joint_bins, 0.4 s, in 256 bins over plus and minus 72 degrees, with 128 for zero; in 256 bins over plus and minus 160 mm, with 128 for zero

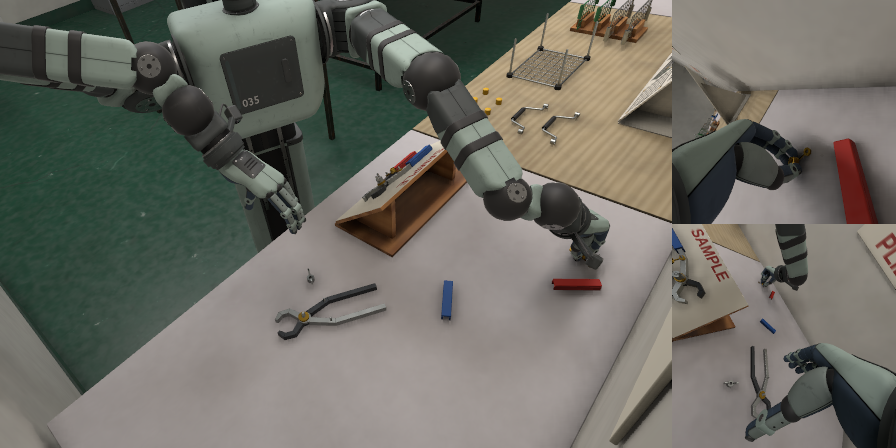R joints 139 41 59 137 44 3 -34, 398 -85 180, 0 0 -100, 76 64 0, 81, tips 13 -10 103, 18 89 104, 3 89 105, -11 90 102. L joints 95 1 -6 41 54 -45 53, 595 409 13, -2 8 -100, 12 -99 -8, 5, tips 13 -29 104, 20 -48 105, 5 -46 105, -8 -34 53. Torso joints 730. Base. Camera 966 -157 675, -69 21 -69, 39 92 -11

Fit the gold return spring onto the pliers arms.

128 128 128 128 128 128 128 255 128 128 128 128 128 128 128 128 128 128 128 128 130 128 128 129 129 128 127 0 128 128 128 128 128 128 128 128 128 128 128 126 128 128 128 128
